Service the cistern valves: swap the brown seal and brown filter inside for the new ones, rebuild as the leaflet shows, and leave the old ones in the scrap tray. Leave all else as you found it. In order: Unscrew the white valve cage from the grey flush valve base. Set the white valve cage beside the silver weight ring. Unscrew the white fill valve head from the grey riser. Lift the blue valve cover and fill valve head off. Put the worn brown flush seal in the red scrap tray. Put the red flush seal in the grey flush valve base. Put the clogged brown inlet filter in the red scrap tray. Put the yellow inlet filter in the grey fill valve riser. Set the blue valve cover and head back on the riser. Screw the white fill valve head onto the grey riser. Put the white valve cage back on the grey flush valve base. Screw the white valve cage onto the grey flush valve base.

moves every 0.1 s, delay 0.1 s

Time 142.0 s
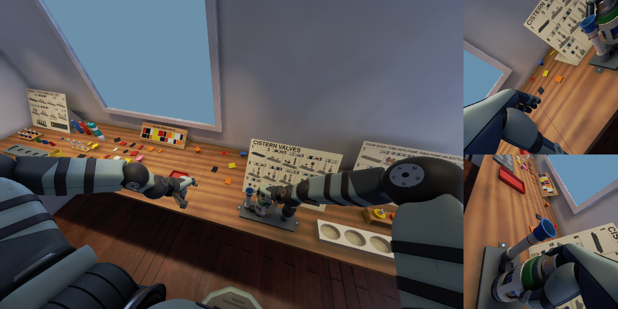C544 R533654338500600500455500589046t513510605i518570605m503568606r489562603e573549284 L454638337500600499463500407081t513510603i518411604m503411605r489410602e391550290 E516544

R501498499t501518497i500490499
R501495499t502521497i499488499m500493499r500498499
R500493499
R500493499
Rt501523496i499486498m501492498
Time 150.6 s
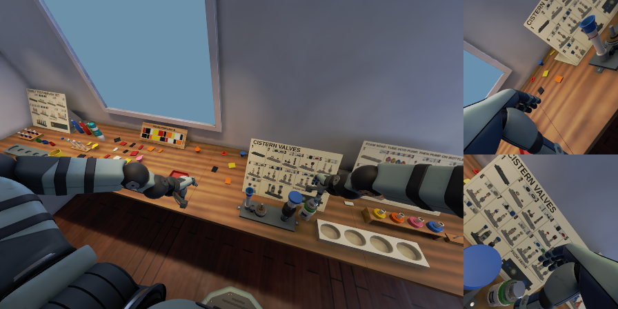C544 R579628333499600500532500595068t513499605i517579606m503580606r489580602e590531262 L454638337500600499463500407081t513510603i518411604m503411605r489410602e391549290 E516544

R487497496500520500500
R486498496500520500500
R485497496500519500500
R485496495500519500500
R485496495500520500500
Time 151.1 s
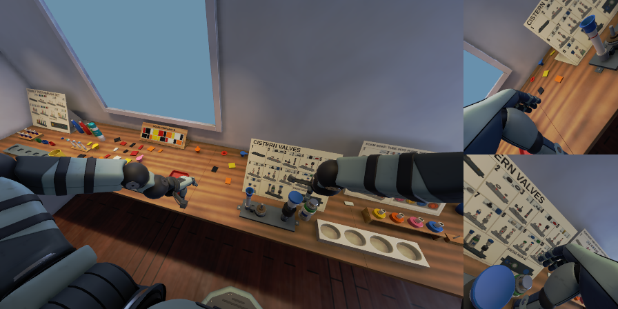C544 R572627332500600500563500578068t513499605i517579606m503580606r489580602e577528270 L454638337500600499463500407081t513510603i518411604m503411605r489410602e391549290 E516544

R485496495500520500500
R485496495500519500500
R485496496500519500500
R486497496500518500500
R489498496500516500500
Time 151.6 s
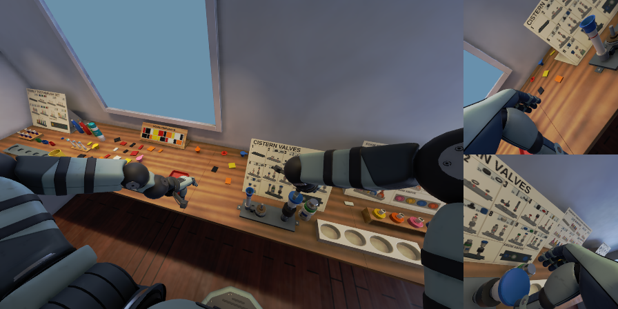C544 R564625330500600500586500550068t513499605i517579606m503580606r489580602e563529275 L454638337500600499463500407081t513510603i518411604m503411605r489410602e391549290 E516544

R492498497500512500500
R495498498500507500500
R498498498500503500500
hold
hold
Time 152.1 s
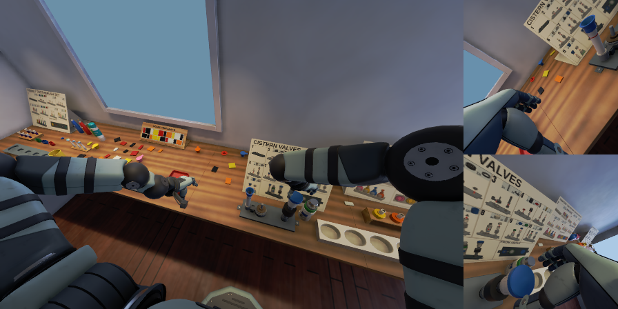C544 R560624329500600500593500536068t513499605i517579606m503580606r489580602e556530278 L454638337500600499463500407081t513510603i518411604m503411605r489410602e391549290 E516544

R501500499500500500500
R501501499
R501508499
R501516500
R501524499
R501528498
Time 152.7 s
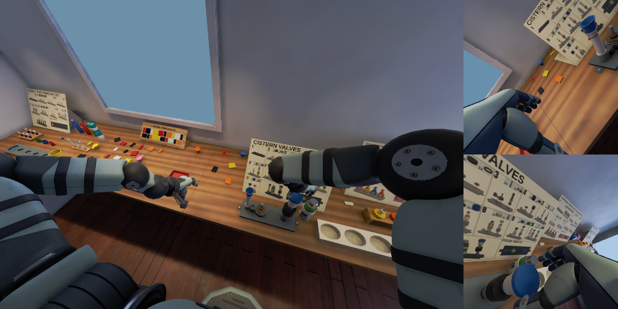C544 R560629330500600500593500536068t513499605i517579606m503580606r489580602e556533279 L454638337500600499463500407081t513510603i518411604m503411605r489410602e391549290 E516544

R501526497
R501521498
R501516498
R501512498m500499500r500498500
Rt500503500i500497500m500495500r500495500
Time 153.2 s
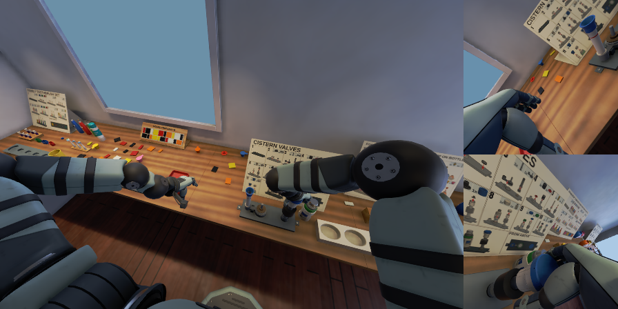C544 R561641329500600500593500536068t513499605i517579606m503580606r489580602e555541284 L454638337500600499463500407081t513510603i518411604m503411605r489410602e391549290 E516544

Rt500507500i500493500m500492500r500492500
R501500499t500510500i500490500m500490500r500490500
Rt500509500i500490500m500489500r500489500
Rt500509500i500490500m500489500r500489500
R501499499t500509500i500490500
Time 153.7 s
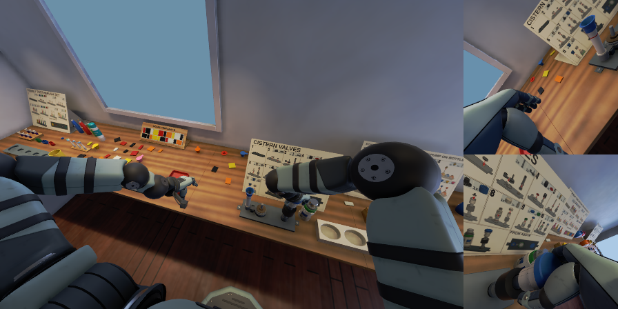C544 R561642330500600500593500536046t513509605i517568606m504567606r489567602e555542285 L454638337500600499463500407081t513510603i518411604m503411605r489410602e391549290 E516544

Rt500509500i500499500m500495500r500495500
Rt500504499i500495499m500498499r500495500
Rt502521495i500486497m500494498
Rt503535486i499476492m500489496
Rt504538483i499476491m500488495
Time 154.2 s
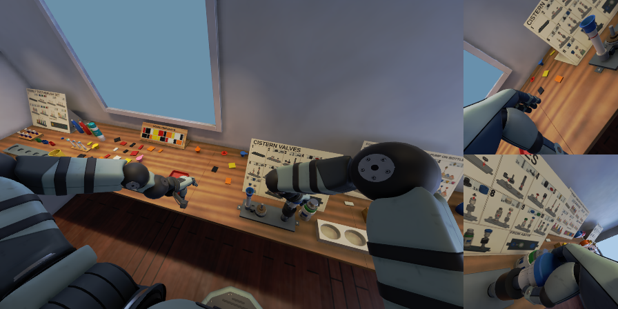C544 R561642330500600500593500536029t513518604i518561605m503560605r490559602e555542285 L454638337500600499463500407081t513510603i518411604m503411605r489410602e391549290 E516544

Rt503533486i499476492m500486496r500499500
R502498498t503525492i500480495m501489497r500495500
R503498498t503524493i501482496
Rt503524492m501490497
Rt501518495i500487497m500493498
Rt500517496
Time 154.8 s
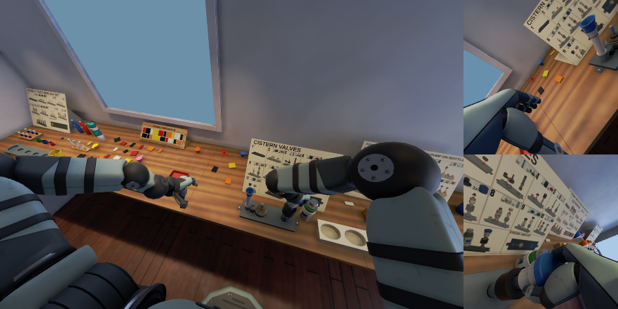C544 R561642329501600500593499536028t514518604i519560605m503558605r490553602e555542285 L454638337500600499463500407081t513510603i518411604m503411605r489410602e392549290 E516544

hold
Rt500515497i499489498m501494499
Rt500515497m501495499
R501499498500488501500t500516497
R501499499499465501500t500517496i499489497m500494498e524487491
R502499499499450501500
R502499498500446501500
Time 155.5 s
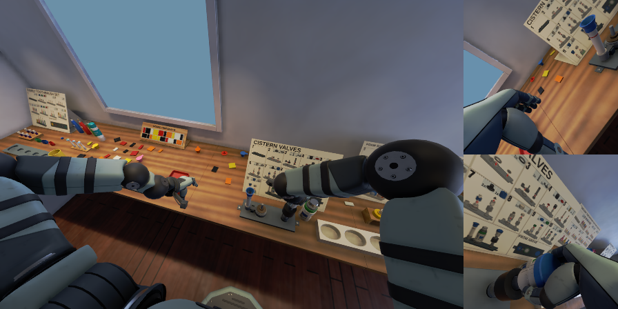C544 R562642330501600499577500564029t513517604i518559605m504558605r490553602e559540283 L454638337500600499463500407081t513510603i518411604m503411605r489410602e392549290 E516544

R502499498500447501500t501519496i499488497
R501499498500450501500t501520495i499487497m500493498
R501499497500451502500
R501499497499449502500
R501500498499446501500t500519496
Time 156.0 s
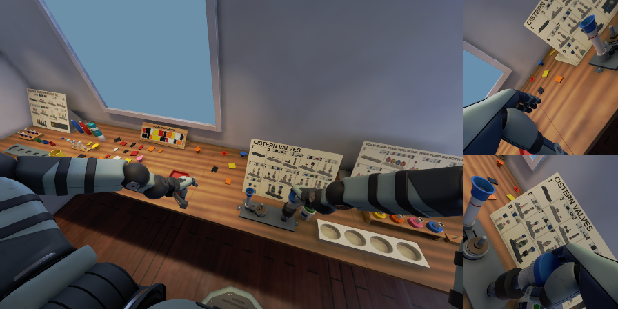C544 R561642330500600500496500600029t514518604i517560605m503558605r490553602e582535272 L454638337500600499463500407081t513510603i518411604m503411605r489410602e391549290 E516544

R501500498500443501500e525517492
R501499497500442501500t499518496
R502500497500442501500
R502500498499441500500t500515496i500488497
R502500498499441500500t500515497
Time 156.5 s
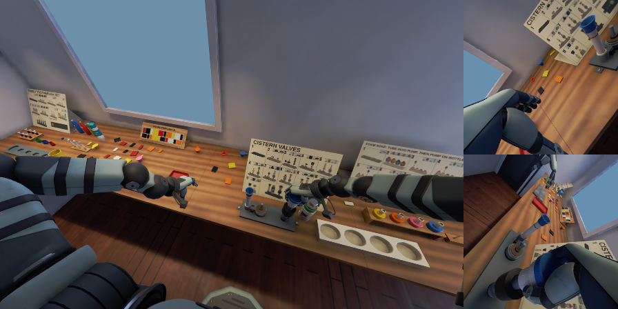C544 R561642330500600501413500549029t513518604i517560605m503558605r490553602e592542270 L454638337500600499463500407081t513510603i518411604m503411605r489410602e391550290 E516544

R501500498499442500500t500512498i500490498m501494498
R502500498500454500500t500505499i500496499m500497499
R502500498500470500500t500501500i499500500m500501500
R502500497500485499500t500499500i500501500r500501500
R501500497499494499500m500501500r500502500
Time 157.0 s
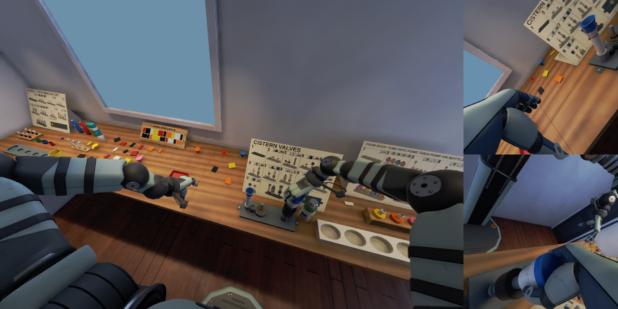C544 R561641330499600500404500473031t513517604i517562605m503560606r490553602e584553280 L454638337500600499463500407081t513510603i518411604m503411605r489410602e391549290 E516544

R501500498t500499500i500501500
R501499499500501500500t500498500i500502500m500502500r500503500
R501499499500519500500t500494500i500506500m500507500r500507500
R501499498500541500500t500491500i500508500m501511499r500511500
R501498498500554500500t500494501i500507500m501508500r500512500
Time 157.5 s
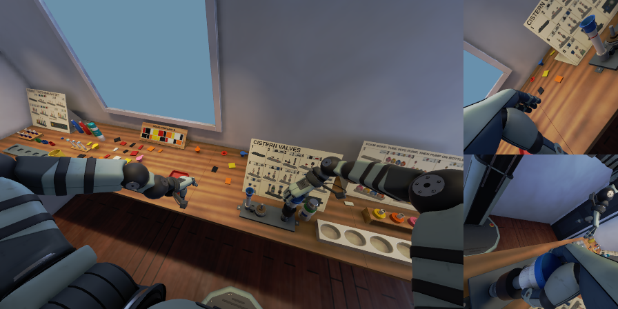C544 R561642330500600499401500489040t512513604i517567605m503565606r489559602e584552280 L454638337500600499463500407081t513510603i518411604m503411605r489410602e391549290 E516544

R500498498500557500500t500498501m501503500r500509500e522478474
R500499499501557500500t500501500i500499500
R500499499501557500500t500501500
R500499500501557500500
R500499500500557499500
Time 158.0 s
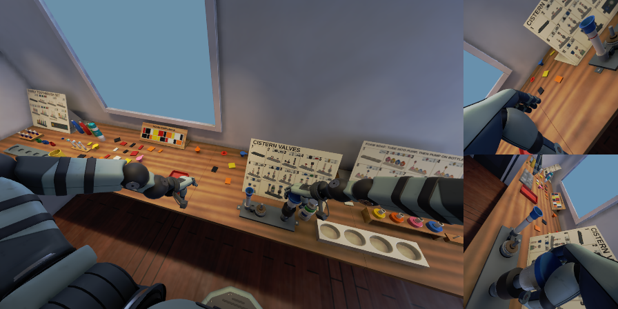C544 R561641330500600499440500580048t512509605i517570605m504570606r489570602e593541268 L454638337500600499463500407081t513510603i518411604m503411605r489410602e391550290 E516544

R501500499500554499500
R500499499501551500500
R500500499501549500500
R500499499500548499500
R500499499500549499500
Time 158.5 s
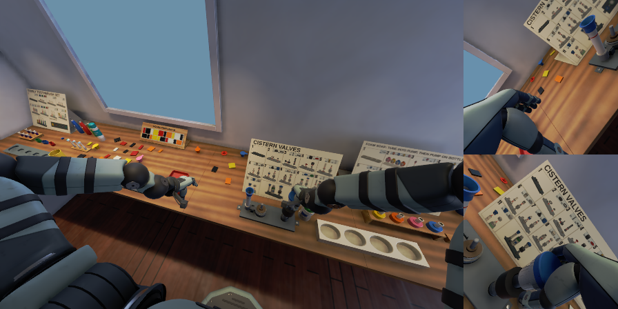C544 R561641329500600499529501596048t512509605i517570605m504570606r489570602e579534274 L454638337500600499463500407081t513510603i518411604m503411605r489410602e391549290 E516544

R500499500500552500500
R501500500500554500500t500501500i500498500m500498500r500498500
R501500499500543500500t500505500i500495500m500495500r500495500
R500501498500528499500t500508500m500495500
R500500498500513499500t500505500i500495500m500494500r500495500
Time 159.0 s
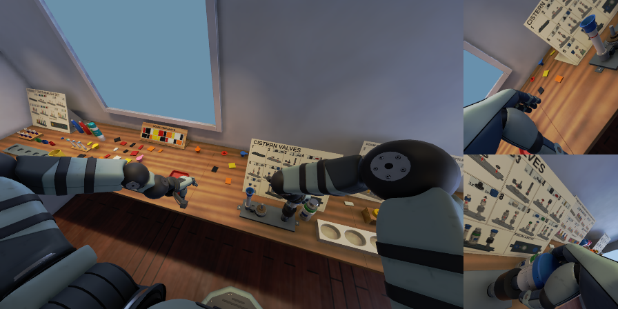C544 R561641329500600500590500543043t512511605i517567605m504567606r489567602e558540283 L454638337500600499463500407081t513510603i518411604m503411605r489410602e392549290 E516544

R500500499500504500500t500498500i500495500m500494500r500495500
Ri500495500r500495500
R501500499500496500500t502517497i500492499m500496499r500495500
R500500499500477500500t503534490i500484496m500493497e515492494
R500499498500456500500t503534489i500484495
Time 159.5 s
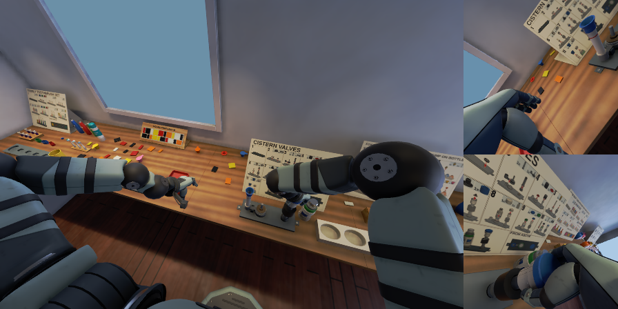C544 R561641330500600500591500542031t513517604i517561605m504560605r490560602e555542285 L454638337500600499463500407081t513510603i518411604m503411605r489410602e391549290 E516544

R501499498500447501500t502526492i500482495m500492497r500498500
R501499499500447501500t502517496i499488497m500493498r500497500
R501499499500449501500t502518495i499487497
R500499499500451501500
R500499499500450501500t501517496i500488498
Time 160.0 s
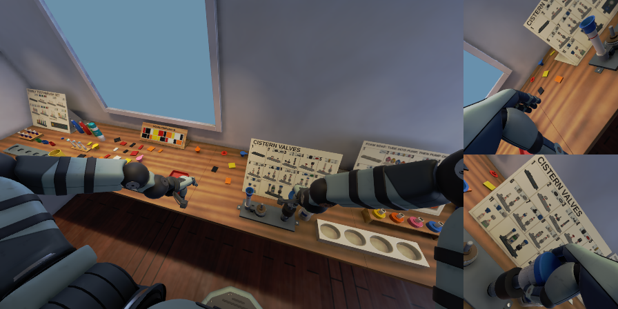C544 R561641330500600500522500598029t513519604i518562605m503560605r490556602e575534275 L454637337500600499463500407081t513510603i518411604m503411605r489410602e391549290 E516544

R500500499500447501500t501514497m500495499
R500500499500445500500t501510498i500489498m500496499
R499500498500443500500t501511498
R499500498500442500500t501514497i499487497m501495498
R500500498499442500500t501518496i499486497m501494498
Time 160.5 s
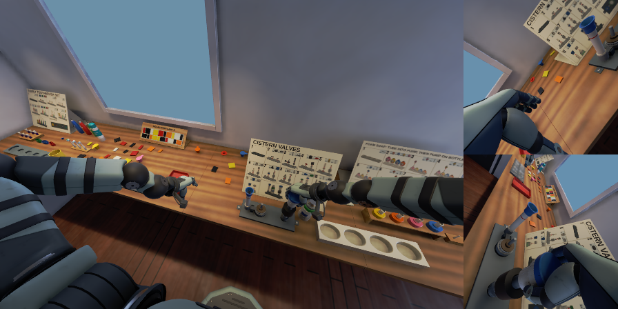C544 R560641330500600500432500573029t512518604i518562605m503560605r490556602e591539268 L454637337500600499463500407081t513510603i518411604m503411605r489410602e391549290 E516544

R500500498499442500500t502521494i499485496m501493498
R500500498500442500500i500484496
R500500497500448500500t501513497i500490498m500496499
R499500497499463499500t500502500i500498500m500499500
R500500497499478499500t500499500i500501500m500501500r500501500
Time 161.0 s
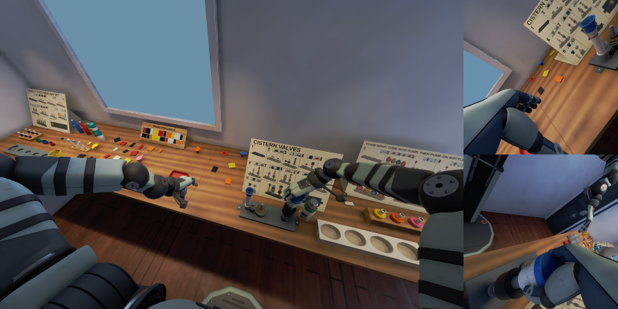C544 R561641330499600500401499483029t512518604i518561605m503559605r490556602e585550278 L454638337500600499463500407081t513510603i518411604m503411605r489410602e391549290 E516544

R500500497i500501500
R500500497500498500500t501500500i500501500m500501500r500502500
Rt500499500i500501500m500501500r500502500
R500499498500509500500t500497500i500504500m500505500r500505500
R500499499500530499500t500493500i500508500m500510500r500509500
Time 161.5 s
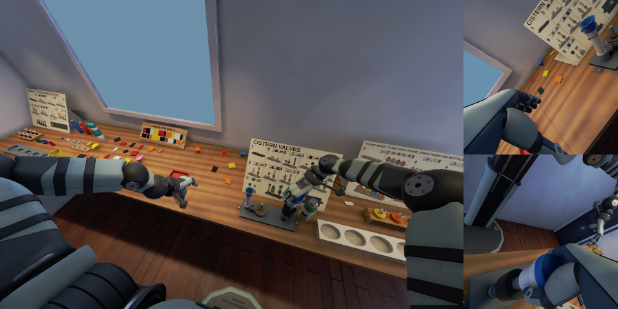C544 R560641330500600500404500471034t512515604i517564605m503561605r489558602e582553281 L454637337500600499463500407081t513510603i518411604m503411605r489410602e391549290 E516544

R501499499500549499500t501492500m500508500r500512500e523478477
R501498498501556500500t501495500i500503500m500504500
R501498498501557500500
R501498499500557500500t500501500r500501500
R501499500500558500500
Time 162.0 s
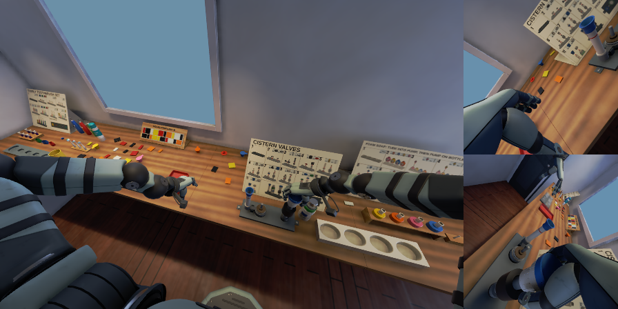C544 R560641330500600499418500557049t513508604i517570605m503570605r489570602e591543271 L454637337500600500463500407081t513510603i518411604m503411605r489410602e391549290 E516544

R500499501501558499500
R500499500501556499500
R500499500501552500500
R500499499501549500500
R500499500500548499500e455498524
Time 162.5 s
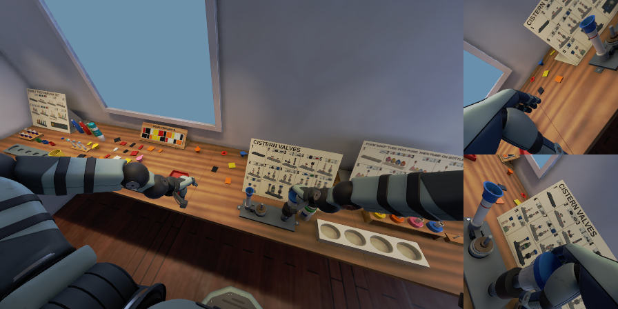C544 R561641330499600499504501600048t513509604i517570605m503570605r489570602e585535270 L454637337500600499463500407081t513510603i518411604m503411605r489410602e391549290 E516544

R500499500500548499500
R500500500500550500500
R501500500500554500500
R501500499500549499500t500504500i500496500m500497500r500496500
R499500499500536499500t500506500i500493500m500493500r500495500
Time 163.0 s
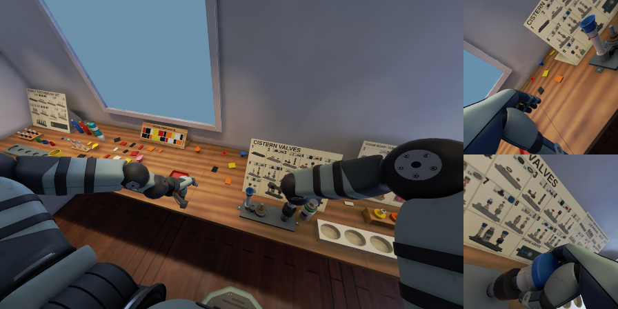C544 R561641330499600500581501559048t513509604i517570605m503570605r489570602e563538281 L454638337500600499463500407081t513510603i518411604m503411605r489410602e391549290 E516544

R499500499500520500500i500495500m500495500r500495500
R500500498500508500500t500504500i500495500m500495500r500495500
Rt500504500i500496500m500496500r500495500
Rt500499500i500501500m500501500r500495500
Rt501515497i500492498m500497499
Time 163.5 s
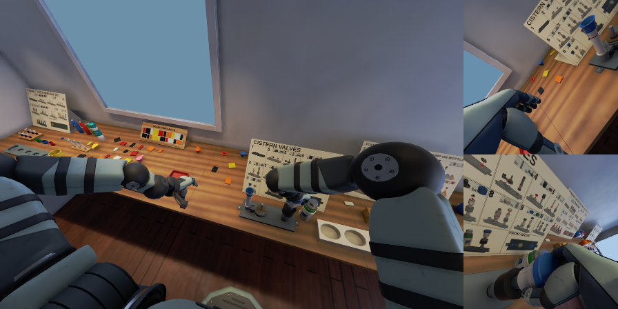C544 R561641330500600500593500536034t513515604i517562605m503562605r490562602e556542285 L454638337500600499463500407081t513510603i518411604m503411605r489410602e391549290 E516544

Rt503532490i500483496m500493498
Rt505541481i499476492m500488496
Rt504538483i499476492
R502499499500497500500t503533487i499477493m501490497r500497500
R503499499500477500500t503528489i500480495m501491498
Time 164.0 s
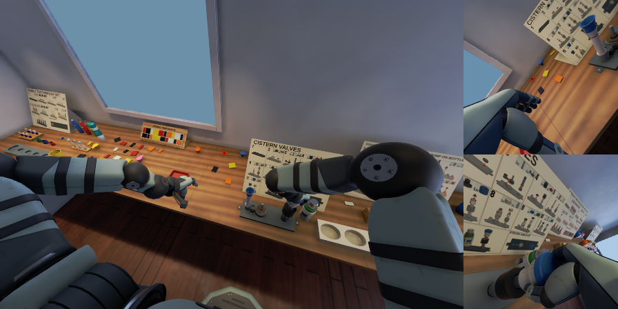C544 R561641330500600500593500537028t513521603i517562605m503560604r490559602e556542285 L454638337500600499463500407081t513510603i518411604m503411605r489410602e392549290 E516544

R503500499500456501500t502525491i500483496m501493498
R503500499500447501500t502522494i499485497m501494499
R503500499500446501500t502518496i499488498m501495499
R502500499500448500500t501516496i499489498m501496499e554495477
R501500500500450500500t500515496
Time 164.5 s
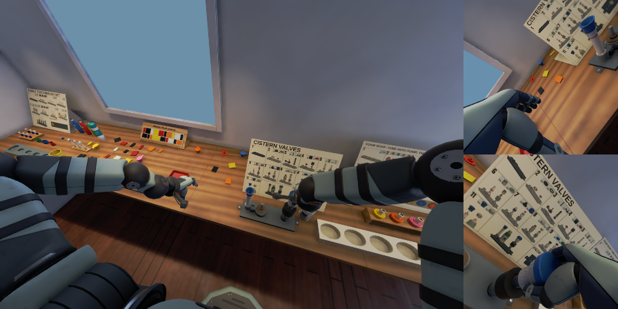C544 R561641330500600500539500592029t514519604i518562605m503560605r490557602e570535278 L454638337500600500463500407081t513510603i518411604m503411605r489410602e392549291 E516544

R501500500500450501500t500514497i500490498m500497499
R501501499500447501500t500518496i499487497m500496499
R500501499500444501500t501524493i499483496m500494498
R500500499500443500500
R500500499500442500500
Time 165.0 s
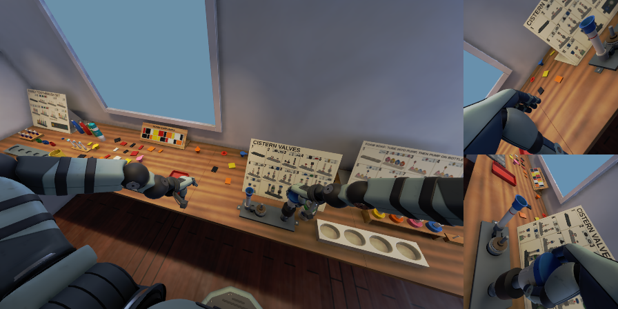C544 R561641330500600500449500586029t513519604i518562605m503560604r490557602e591538268 L454638337500600500463500407081t513510603i518411604m503411605r489410602e391550291 E516544

R500501499500441501500
R500501498500441501500
R500501498500441500500t501521494i499486497
R500501498500447500500t501513497i500491498m501497499
R500501497500462500500t500502500i500498500m500499500
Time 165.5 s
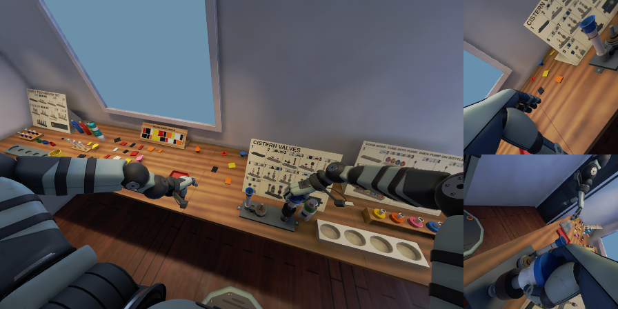C544 R561641330500600500400500499029t513519604i518562605m503560604r490557602e588548276 L454638337500600499463500407081t513510603i518411604m503411605r489410602e391550290 E516544

R500500497500477500500t500499500i500501500m500501500r500501500
R501500497500489500500
Ri500501500m500501500r500502500
Rt501500500i500501500m500501500r500502500
R501500498500509500500t501497500i500504500m500504500r500505500
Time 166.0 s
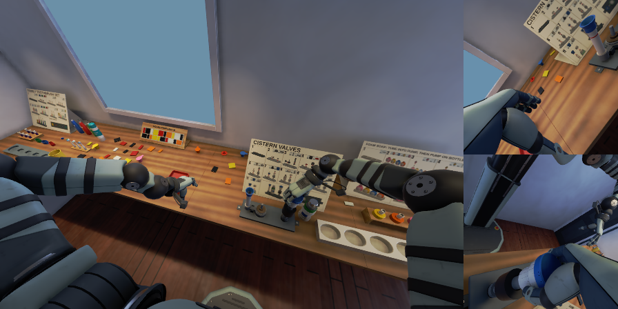C544 R561641330500600500404500471033t512517604i518564605m503561605r490558602e583553281 L454638337500600499463500407081t513510603i518411604m503411605r489410602e391550290 E516544

R500500498500530500500t501491500i500508500m500509500r500509500
R501499498500548500500t500490500i500509500m501508500r500511500e523478476
R501498498500556499500t500494500i500505500m501504500
R500498499501557499500t499499500i500499500
R500499500501557500500
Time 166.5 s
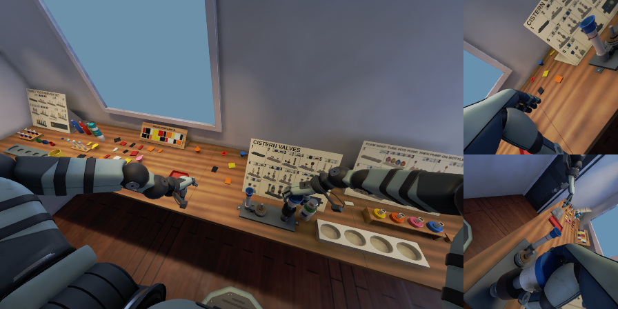C544 R561641330500600499408501539050t513508604i518572605m503570605r489570602e590545273 L454637337500600499463500407081t513510603i518411604m503411605r489410602e391549290 E516544

R500500500501557500500m500500501
R500500500500558500500
R500500500500556499500e483489506
R501499499501552499500
R501499499501549499500
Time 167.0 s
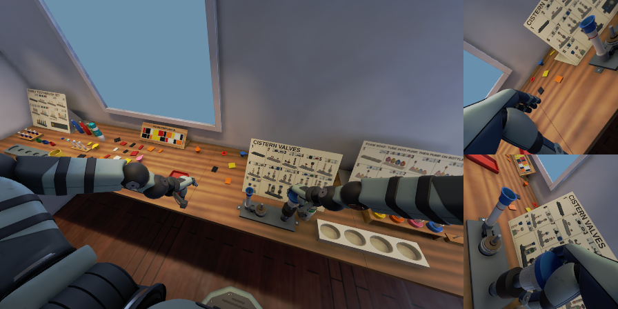C544 R561641330500600499486501599048t512509604i518570605m504570606r489570602e589537268 L454638337500600499463500407081t513510603i518411604m503411605r489410602e391549290 E516544

R500499500501548500500
R499499500500548500500
R499499500500551500500
R500500499500554499500
R500500499500549499500t500504501i500496501m500496500r500497500
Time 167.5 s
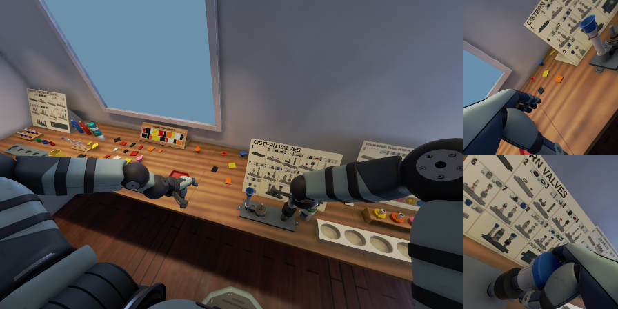C544 R561641330499600500568501573048t512509604i518570605m504570606r489570602e567536279 L454638337500600499463500407081t513510603i518411604m503411605r489410602e391549290 E516544

R500500498500535500500t500506501i500493501m500495500r500493500
R500500498500520500500i500495500m500495499r500495500
R501499498500509500500t500504500i500495500m500494500r500495500
Rt500499500i500500499m500495500r500495500
Rt501507499i500495499m500499500r500494500
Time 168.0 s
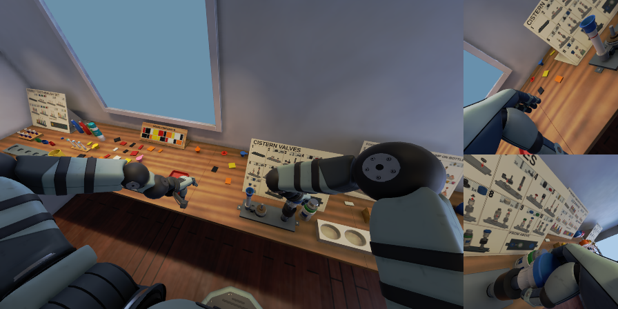C544 R561641329500600500593500536036t512514605i518564606m504563605r490564602e556542284 L454638337500600499463500407081t513510603i518411604m503411605r489410602e391549290 E516544

R501500499500487500500t502525493i499486497m500496498
R501500499500465500500t504540484i499478494m500491497
R501499499500450500500t504540481i499477492m500490496
R502499499500446501500t503534486i500478493m500490497r500499500
R502499499500447501500t502528490i500482495m501491497r500497500e555492477
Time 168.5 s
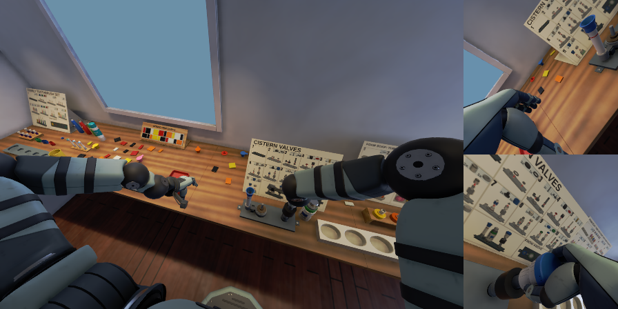C544 R561641330500600499564500577028t513520604i517561605m503561604r490559602e563537281 L454638337500600499463500407081t513510603i518411604m503411605r489410602e392549290 E516544

R502499500501449501500t502524492i500484496m501493498
R501500500501451501500t501519495i499487498m501494499
R501500500500449500500t500516496i499489498m500496499
R500500500500446500500t500513497i499491498
R500500499500443501500t500512498i499491499m500497500
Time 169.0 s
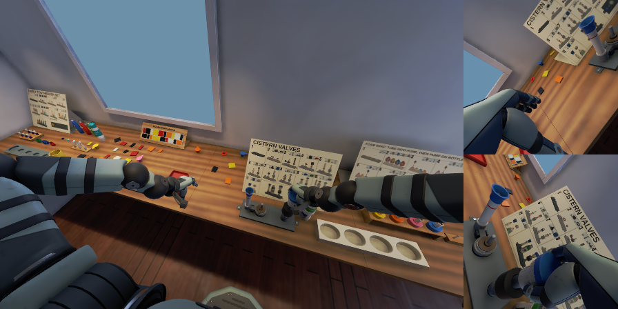C544 R561641330501600499477501597030t513519604i518561605m503561605r490556602e588536270 L454638337500600499463500407081t513510603i518411604m503411605r489410602e391550291 E516544

R500500499500442501500t500514497i499490498m501496499
R500500499500441501500t501518496i499488498m501495499
R500500499500441500500t501519495
R500500498500442500500t501520495i500487498
R500500498500443500500t500517496i500489498
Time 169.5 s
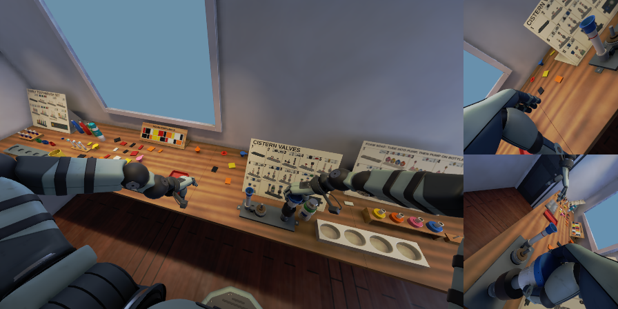C544 R561641330500600500404500529030t513518604i518561605m504560605r490556602e591544272 L454638337500600499463500407081t513510603i518411604m503411605r489410602e391549290 E516544

R500500498500454500500t500507499i500495500m500498500
R500500498499470500500t501500500i499500500m500501500
R501500498499485500500t500499500i499501500r500501500
Rm500501500r500502500
R501499498t499500500i500501500m500501500
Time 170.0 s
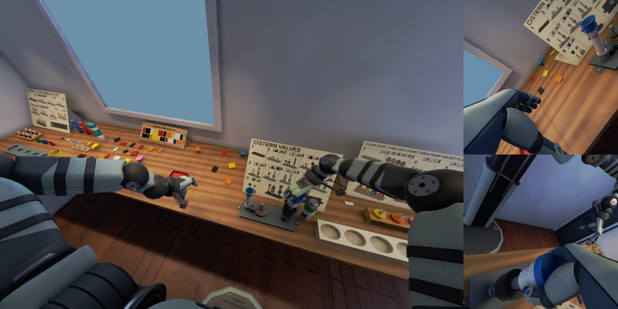C544 R561641330500600499404500471033t513516604i517563605m504562605r490556602e583553281 L454638337500600499463500407081t513510603i518411604m503411605r489410602e391550290 E516544

R501499498500501500500t500498500i500502500m500502500r500503500
R501499499500518500500t500494500i500507500m500506500r500507500
R501499499501541500500t500492500i501509500m500507500r500511500
R501499498501554500500t500494500i501508500r500510500e525476473
R501499497500557500500t500497500i500503500
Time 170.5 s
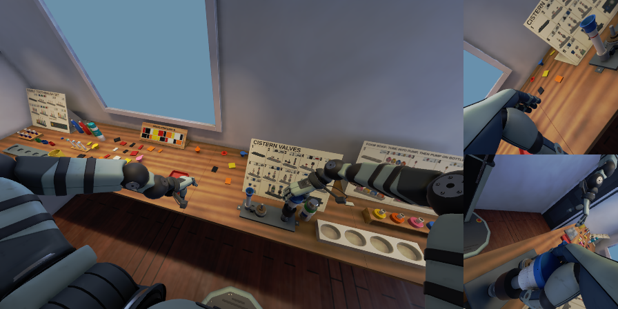C544 R561641330500600500400500509046t512510604i518570605m504568605r489566603e587549277 L454638337500600499463500407081t513510603i518411604m503411605r489410602e391549290 E516544

R500499498500557500500i500498500
R500499499500558500500
R500500500501557499500t500501500
R500500500501557499500
R500500500501554500500e477490511
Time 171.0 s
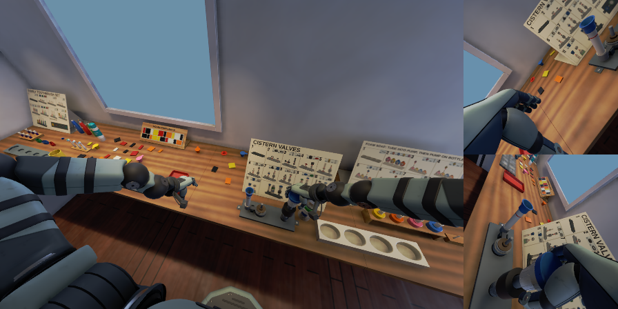C544 R561641330500600499458501591048t512509604i518570605m504569605r489570602e592539267 L454638337500600499463500407081t513510603i518411604m503411605r489410602e391549290 E516544

R500499500501551500500
R500499499500549500500
R500499500500548500500
R500500500500549499500
R500500500500552499500
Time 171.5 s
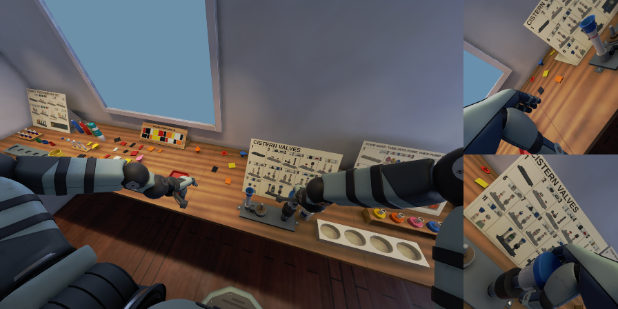C544 R561641330499600499545501589048t512509604i518570605m504569605r489570602e575535276 L454638337500600499463500407081t513510603i518411604m503411605r489410602e391549290 E516544

R500499499500553500500t500502500i500498500m500498500r500498500
R500499498500543500500t500505500i500495500m500495500r500495500
R500500498500528500500t500505500
R501501498500514500500t500505500i500495500m500495500r500495500
Rt500504500i500495500m500495500r500495500
